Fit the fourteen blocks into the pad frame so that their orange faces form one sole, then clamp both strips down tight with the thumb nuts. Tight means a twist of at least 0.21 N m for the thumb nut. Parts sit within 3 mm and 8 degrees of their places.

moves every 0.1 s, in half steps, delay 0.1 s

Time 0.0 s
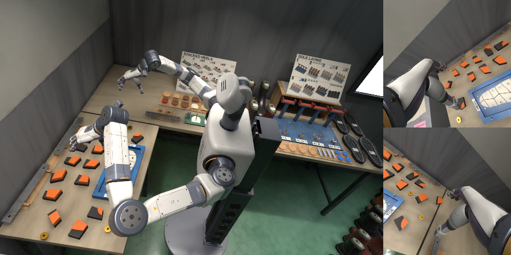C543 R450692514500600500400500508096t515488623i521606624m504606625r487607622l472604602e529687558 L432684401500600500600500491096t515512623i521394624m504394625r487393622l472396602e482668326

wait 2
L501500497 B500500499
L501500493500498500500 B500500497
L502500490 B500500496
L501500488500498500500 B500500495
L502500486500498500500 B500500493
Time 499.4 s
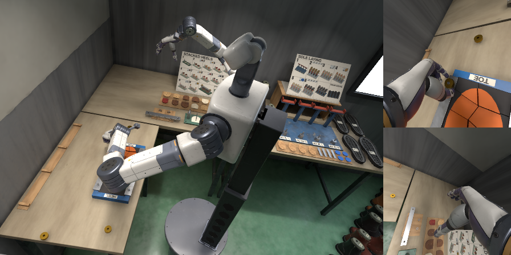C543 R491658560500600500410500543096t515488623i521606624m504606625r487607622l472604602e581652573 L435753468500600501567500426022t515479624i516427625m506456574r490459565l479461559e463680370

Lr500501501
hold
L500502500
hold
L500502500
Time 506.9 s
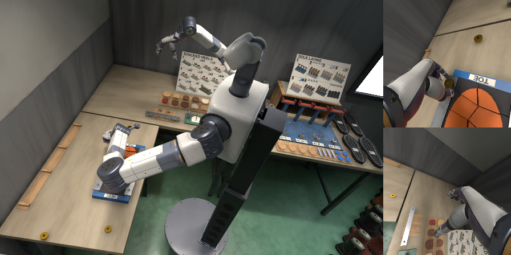C543 R491658560500600500410500543096t515488623i521606624m504606625r487607622l472604602e581652573 L435753468500600501567500426020t515478625i515429626m506457574r490460566l479461560e463680370

L500500500500466500500
L501500502500450500500
L501500502500442500500
L501500502500440500500
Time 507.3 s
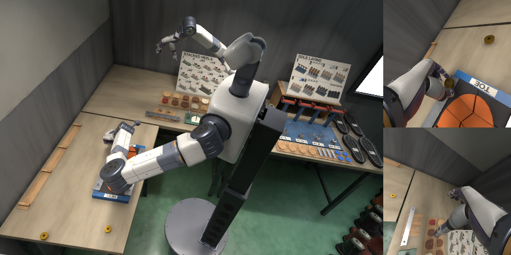C543 R491658560500600500410500543096t515488623i521606624m504606625r487607622l472604602e581652573 L435753468501600501586500449020t515478625i515429626m506457574r490460566l479461560e465686373

L500500500498440501500
L498500501498440501500
L498500501498438501500
L500502500497436499500
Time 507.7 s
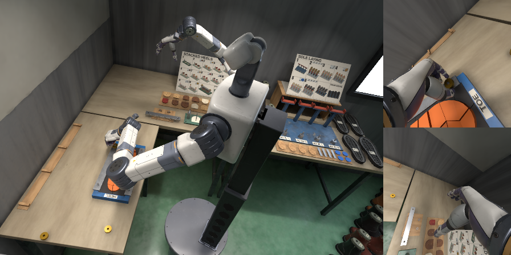C543 R491658560500600500410500543096t515488623i521606624m504606625r487607622l472604602e581652573 L435753467500600501600500491020t515478625i515429626m506457574r490460566l479461560e468693382

L500500500497436499500
L501500502500436500500
L501500502500436500500
L500500500498436501500
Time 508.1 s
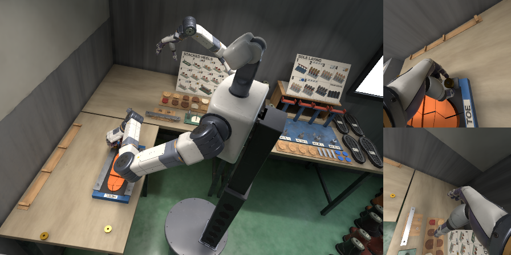C543 R491658560500600500410500543096t515488623i521606624m504606625r487607622l472604602e581652573 L435753467500600501593499536020t515478625i515429626m506457574r490460566l479461560e472697394

L500500500497436499500
L500502500497434499500
L500500500498436501500
L501500502498440501500
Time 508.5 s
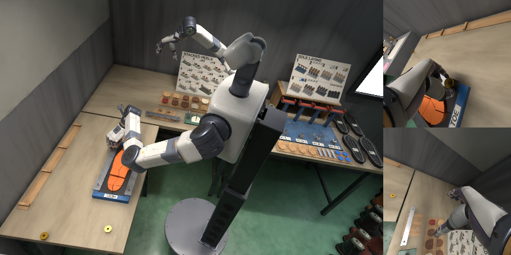C543 R491658560500600500410500543096t515488623i521606624m504606625r487607622l472604602e581652573 L436754467500600500567500574020t515478625i515429626m506457574r490460566l479461560e477699407

L501500502500446500500
L500500500500450500500
L500500500500468500500
L500500500
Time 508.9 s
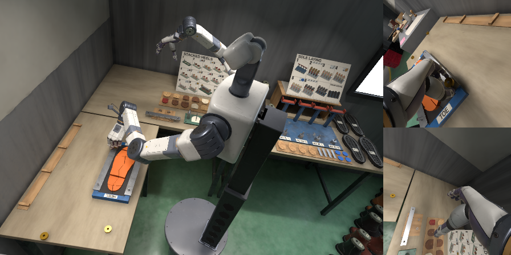C543 R491658560500600500410500543096t515488623i521606624m504606625r487607622l472604602e581652573 L436754467500600500539500592020t515478625i515429626m506457574r490460566l479461560e479698416

hold
hold
hold
hold
hold
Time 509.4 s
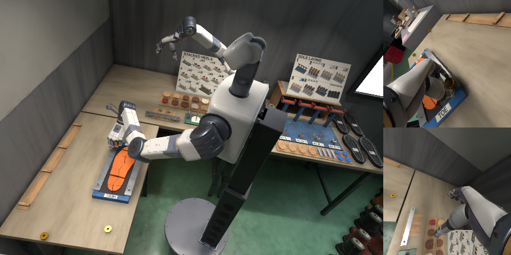C543 R491658560500600500410500543096t515488623i521606624m504606625r487607622l472604602e581652573 L436754467500600500538500592020t515478625i515429626m506457574r490460566l479461560e479698416

hold
L500500500500516500500e527528500
L500500500500532500500e557554498
L502500499500540500500
L499500498498540501500
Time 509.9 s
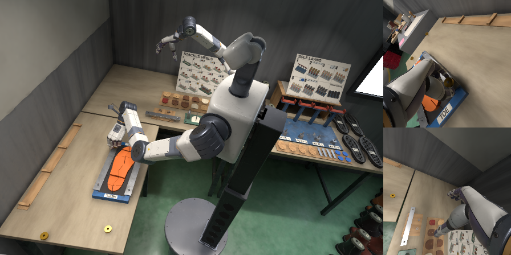C543 R491658560500600500410500543096t515488623i521606624m504606625r487607622l472604602e581652573 L436754467501600501551499586020t515478625i515429626m506457574r490460566l479461560e487705415

L497500499499542503500
L499504498500538500500
L502502499500524500500
L501500502500510500500
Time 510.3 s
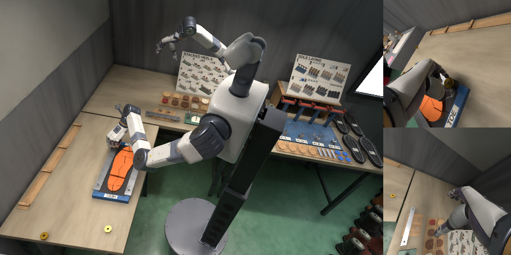C543 R491658560500600500410500543096t515488623i521606624m504606625r487607622l472604602e581652573 L435754467500600500572500569020t515478625i515429626m506457574r490460566l479461560e486707408

hold
L500500500
hold
Lt500494500i500506500
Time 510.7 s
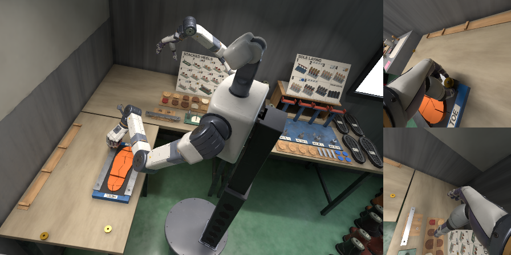C543 R491659560500600500410500543096t515488623i521606624m504606625r487607622l472604602e581652573 L436754467500600500574500568020t515478625i515429626m506457574r490460566l479461560e486707408

hold
Lt500494500i500507500
Lt500497499i500505499
Lt500493498i501509498m500500499r500500499l500500499
Lt501488497i502514496m500500497r500500497l500500497
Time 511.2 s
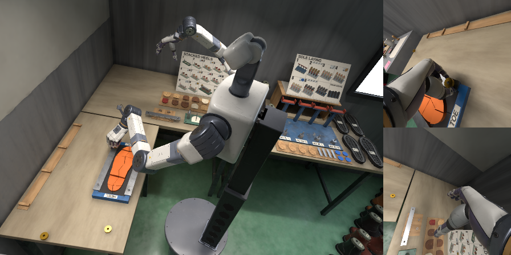C543 R491658560500600500410500543096t515488623i521606624m504606625r487607622l472604602e581652573 L435754467500600500574500568013t515473625i515432626m506457573r490460565l479461559e486707408

Lt501486496i502515495l501500497
Li502515496m500500497r500500497
Lm500500497r500500497l501499497
Lm500500497r500500497
Lm500500497r500500497l500500498
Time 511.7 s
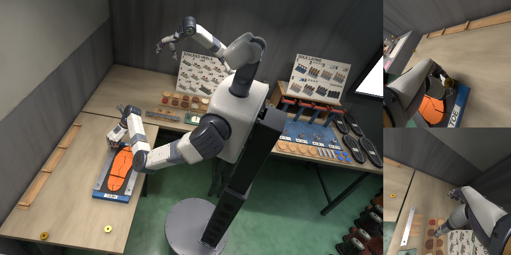C543 R491658560500600500410500543096t515488623i521606624m504606625r487607622l472604602e581652573 L435754467500600500574500568013t515472624i515433626m506457569r490460561l480460555e486707408

Lm500500497r500500497l500500498
hold
Lm500500497r500499498l500499498
hold
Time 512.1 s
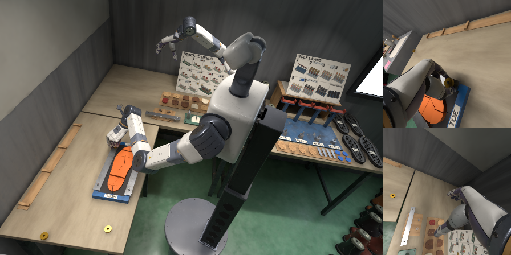C543 R491658560500600500410500543096t515488623i521606624m504606625r487607622l472604602e581652573 L435754467500600500574500568012t515472624i515433626m507457565r491460558l479460553e486707408

hold
Lm500499499r499499499l500499499
hold
hold
Lm500499499r500498499
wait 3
L500500500500506500500
L500500500500520500500
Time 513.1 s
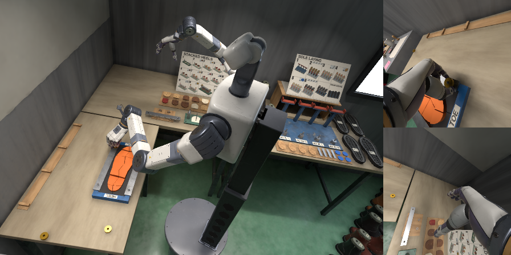C543 R491658560500600500410500543096t515488623i521606624m504606625r487607622l472604602e581652573 L435754467500600500574500568013t515472624i515433626m507455562r490457556l479459551e486707408

L500500500502530499500t500489498i502513497
L500500500502532499500t500494499i501509498
L500500500500532500500t499495499i501507498m500501502r500500501l500500501
L500500500500532500500t499494498
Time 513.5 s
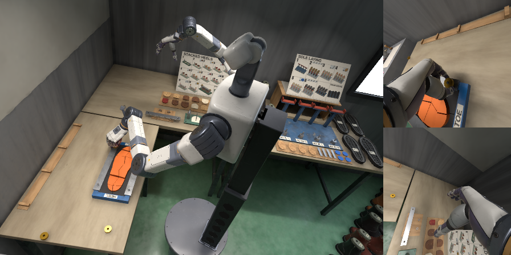C543 R491658560500600500410500543096t515488623i521606624m504606625r487607622l472604602e581652573 L435754467500600500586500551014t516473625i515433626m507455562r490457556l478459551e485708401

L500500500500532500500t498494498m500500502r500501502
L500500500500532500500t498493498i501508498
L500500500501532502500
L502500499503532501500t498492498i502509498r500499499
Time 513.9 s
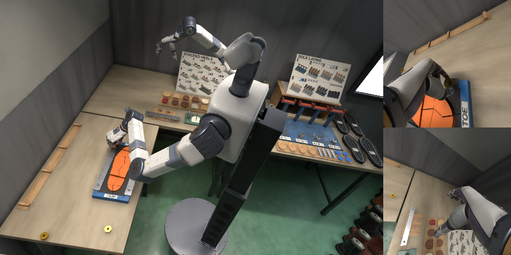C543 R491658560500600500410500543096t515488623i521606624m504606625r487607622l472604602e581652573 L435754467500600500595500531013t517472624i515434625m507455565r490458558l478459552e483708395

L502500499502534499500t498491498i502510498m500500499
L500500500500534500500t498490497i502512497r500499498l500500499
L500500500500532500500t497489497i502514496m500500499
L500500500500532500500t496488497m500500499
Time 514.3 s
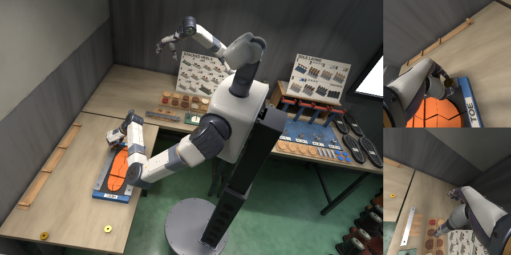C543 R491658560500600500410500543096t515488623i521606624m504606625r487607622l472604602e581652573 L435754467500600500600500508012t518471624i515433625m507455564r490457557l478459551e482707388

L501498502502534499500
L501498502502530499500
L500500500500520500500
L499500498500514500500
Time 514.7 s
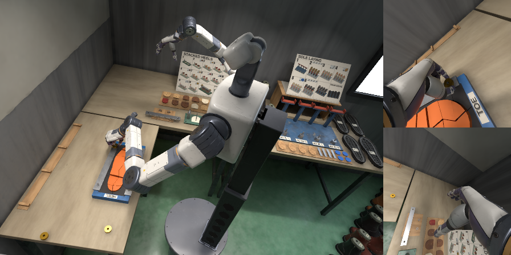C543 R491659560500600500410500543096t515488623i521606624m504606625r487607622l472604602e581652573 L435754468500600501599500486011t518470624i515434625m507455563r490457556l478459551e480706383

L498500496500510500500
L498500496500510500500
L498500496500510500500t495490497
L498500496500510500500
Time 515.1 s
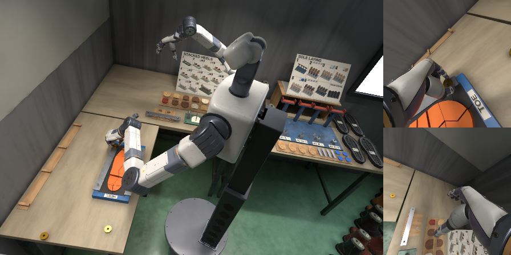C543 R491659560500600500410500543096t515488623i521606624m504606625r487607622l472604602e581652573 L436754468500600501598500478010t518470624i515435625m507455563r490457556l478459551e480706381

L497500499500510500500
L497500499500510500500
L498500496500508500500
hold
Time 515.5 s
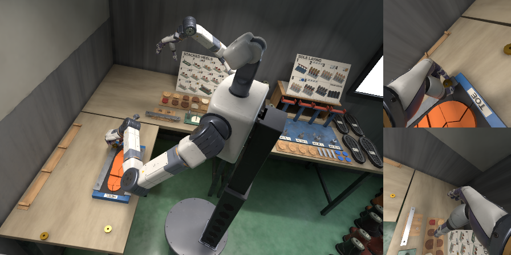C543 R491659560500600500410500543096t515488623i521606624m504606625r487607622l472604602e581652573 L436754469500600501596500472010t517470624i515436625m507455563r490457556l478459551e479705380

hold
L497500495498504501500t494489497
L498500496498526501500
L499500498500550500500
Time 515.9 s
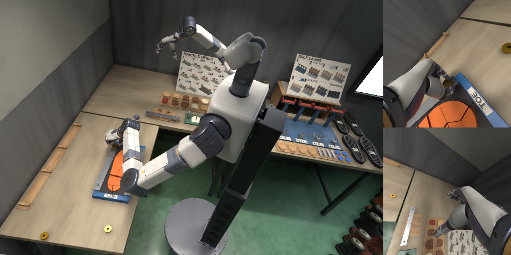C543 R491659560500600500410500543096t515488623i521606624m504606625r487607622l472604602e581652573 L436754469500600501595500469010t517470624i515436625m507455563r490457556l478459551e479705379

L498500496500562500500
L497500495500558500500
L493498495500552500500i501507498
L493498495500550500500t495492497
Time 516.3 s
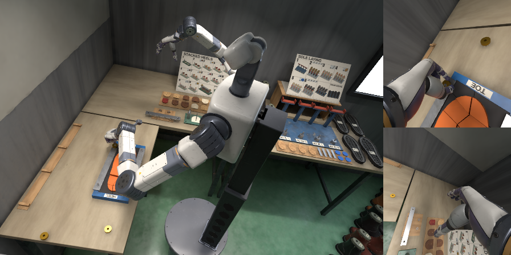C543 R491658560500600500410500543096t515488623i521606624m504606625r487607622l472604602e581652573 L437754470501600501573500432004t517467624i516440624m507455563r490457556l478459551e475699372

L491498496501546502500
L489498496501530502500t498491497i501508498
L488498495
L488498495
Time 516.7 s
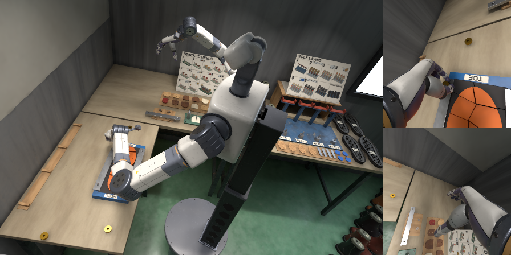C543 R491658560500600500410500543096t515488623i521606624m504606625r487607622l472604602e581652573 L438754470500600501553501415002t519466623i516444623m507455563r490457556l478459551e472695370

Lt497491498
Li501506498
L499500498500500500500t497493498i501504499m500500501
Lt496501500i500497501m500501505r500502504l500500501
Lt496510501i499488502m500501510r500503508l501502506
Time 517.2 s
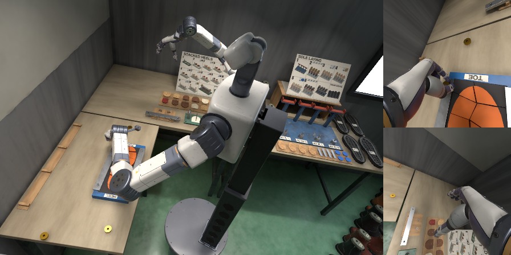C543 R491658560500600500410500543096t515488623i521606624m504606625r487607622l472604602e581652573 L438754470500600501552501415000t520464623i517444623m507455563r490457556l478459551e472695369

Lt496513501i498485502m500500506r500501506l501502507
Lt496513501m500500503r500500503
L497500499t496509500m499500502r500500502l500500503
Lt499502500
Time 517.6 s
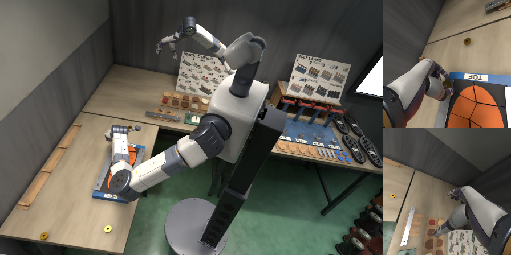C543 R491658560500600500410500543096t515488623i521606624m504606625r487607622l472604602e581652573 L437754470500600501552501415019t515477624i515430625m507456571r490459563l479461558e472695369

Lt500499500m500500502r500500502
Lm500500502r500500502
hold
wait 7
L500500500500488500500
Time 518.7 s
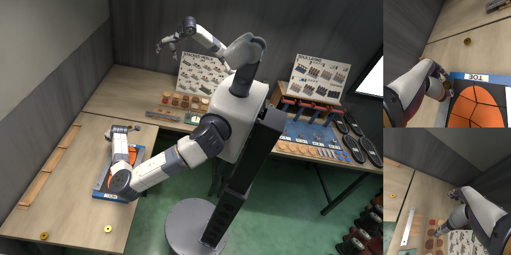C543 R491658560500600500410500543096t515488623i521606624m504606625r487607622l472604602e581652573 L437754470500600501552501415020t515478624i515429625m506457574r490460566l479461559e472695369

L500500496500470500500
L504502494500454500500
L503502492500448500500
L504500494500444500500
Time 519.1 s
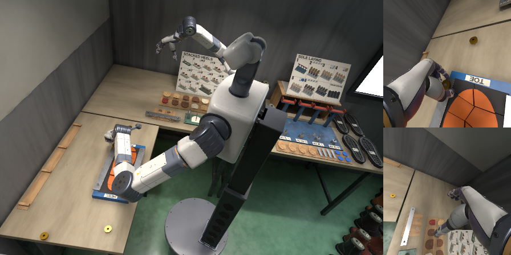C543 R491658560500600500410500543096t515488623i521606624m504606625r487607622l472604602e581652573 L438754469500600501571501429020t515478624i515429625m506457574r490460566l479461559e476700371

L502500495498442501500
L503500496498440501500
L502500495497440499500
L501502493497440499500
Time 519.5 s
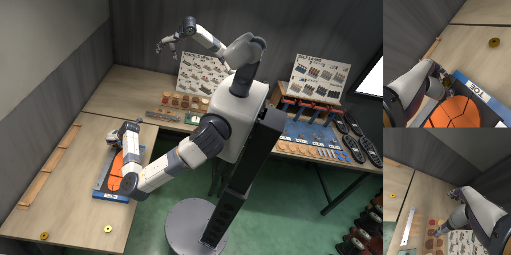C543 R491659561500600500410500543096t515488623i521606624m504606625r487607622l472604602e581652573 L438754469500600502593501463021t515478624i516427626m506457574r490460566l479461559e482707378

L503502492498440501500i499504499
L503502492498442501500i499506499
L503502492497440499500
L502500499500512500500i499509499
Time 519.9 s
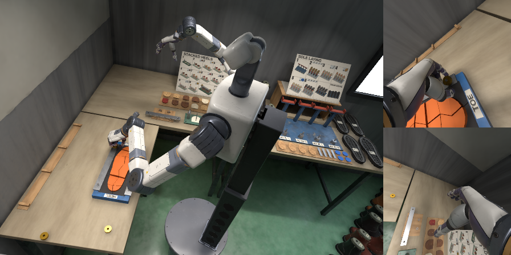C543 R491659561500600500410500543096t515488623i521606624m504606625r487607622l472604602e581652573 L438753468499600502600500504022t515478624i516424626m506457574r490460566l479461559e486711389

Li499510499
Li501511499
Li501511499
L505500506i502512498
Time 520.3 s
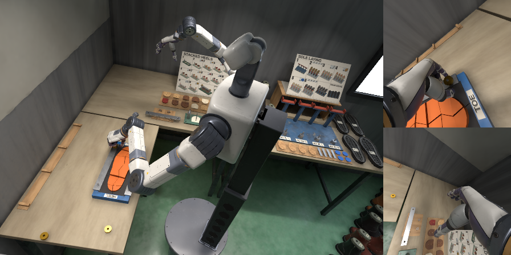C543 R491658559500600501410500543096t515488623i521606624m504606625r487607622l472604602e581652573 L437753467499600502600501495022t515478624i514425626m506457574r490460566l479461559e485710385

Lt500508500i501504499
L506498504500506500500t501510500i502500499
L506498504500510500500t500508500i502499499
L504498504500512500500i502500499
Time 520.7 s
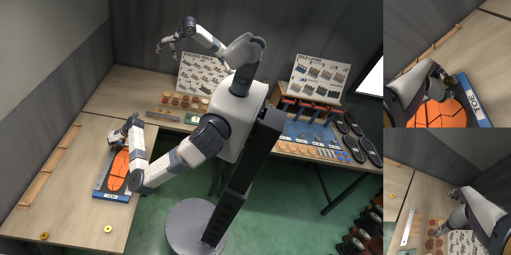C543 R491658560500600500410500543096t515488623i521606624m504606625r487607622l472604602e581652573 L438753467499600502600501493030t515485624i514423625m506457574r490460566l479461559e485710384

L503500505500510500500t500501500i501500500
L501500502500510500500
L500500500500510500500i500499500e492492488
L499500498500510500500i499498500
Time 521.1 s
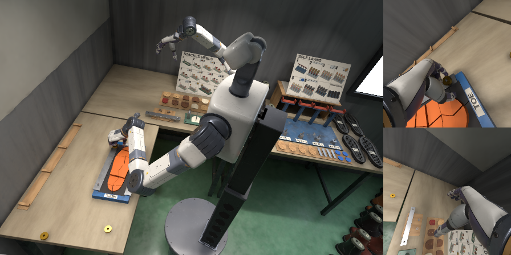C543 R491659560500600500410500543096t515488623i521606624m504606625r487607622l472604602e581652573 L438753468499600502599501486033t515487624i516422625m506457574r490460566l479461559e484709382

L499500498500508500500
L502500499502508499500i500498500
Li500499500
hold
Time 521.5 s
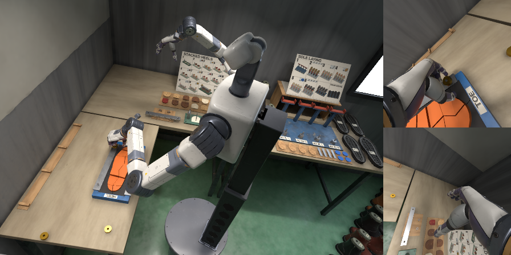C543 R491658560500600500410500543096t515488623i521606624m504606625r487607622l472604602e581652573 L438753468499600502598501480033t515487624i515420625m506457574r490460566l479461559e484709381

Lt499501500
hold
hold
Lt499502500
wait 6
Lt498503500
hold
hold
hold
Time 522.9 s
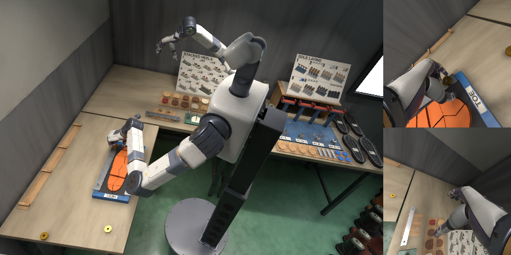C543 R491658560500600500410500543096t515488623i521606624m504606625r487607622l472604602e581652573 L438753468500600502598501480034t515487624i515419625m506457574r490460566l479461559e484709381

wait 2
L500500500500496500500
L499500498500480500500
L501500497500464500500
L501500497500454500500
L501500497498452501500
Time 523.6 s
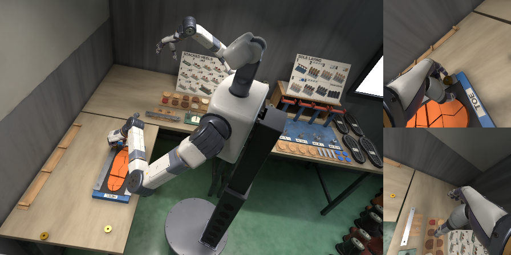C543 R491658560500600500410500543096t515488623i521606624m504606625r487607622l472604602e581652573 L438753467499600503600501498035t514488624i515419625m506457574r490460566l479461559e486711386

L499500498498454501500t501500500
L499500498500454500500t501498500
L499500498500452500500
L500500500499452498500
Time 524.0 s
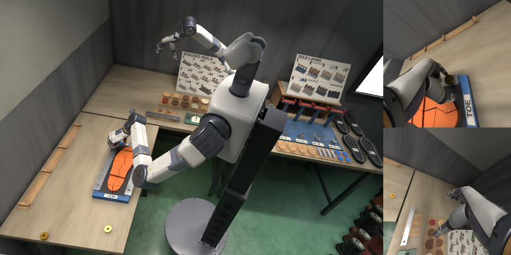C543 R491658560500600500410500543096t515488623i521606624m504606625r487607622l472604602e581652573 L438753467499600502595501531035t514488624i515419625m506457574r490460566l479461559e490713396

L500500500500510500500
hold
L500500496
hold
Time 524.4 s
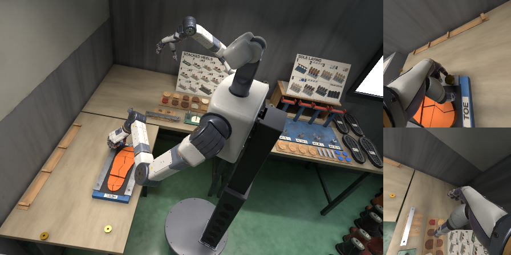C543 R491658560500600500410500543096t515488623i521606624m504606625r487607622l472604602e581652573 L438753467499600502595501532034t515487624i515419625m506457574r490460566l479461559e490713395

hold
L501500502500504500500t500507500i500493500
L500500500500508500500t500513500i500486500
L499500498500508500500i500488500
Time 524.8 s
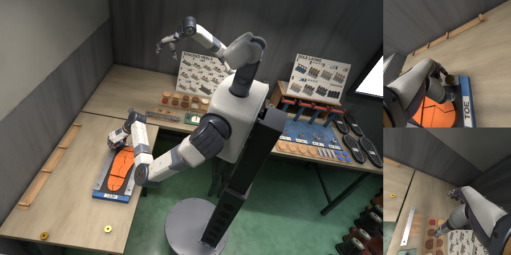C543 R491659560500600500410500543096t515488623i521606624m504606625r487607622l472604602e581652573 L438753467499600502595501531037t515489624i515418625m506457574r490460566l479461559e490713395

L499500498500508500500i500494500
L500500500500508500500
L500500500500510500500
L500500500500510500500
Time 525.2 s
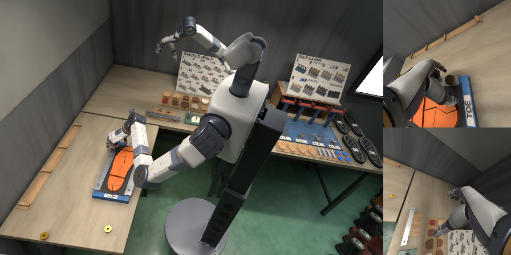C543 R491658560500600500410500543096t515488623i521606624m504606625r487607622l472604602e581652573 L438753467499600502597501524054t515500624i515406625m506457574r490460566l479461559e489713392

L502500499500508500500
L502500499500508500500
hold
hold
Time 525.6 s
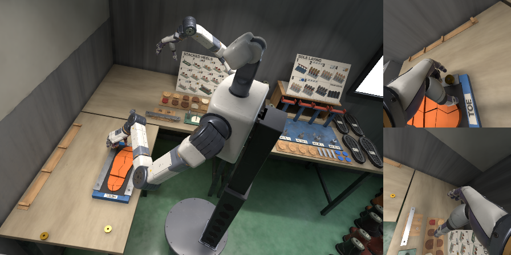C543 R491658560500600500410500543096t515488623i521606624m504606625r487607622l472604602e581652573 L438753467499600502598501518054t515500624i515406625m506457574r490460566l479461559e489713391

L500500500
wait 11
Lt498500500
hold
hold
L500500500500492500500
L500500500500480500500
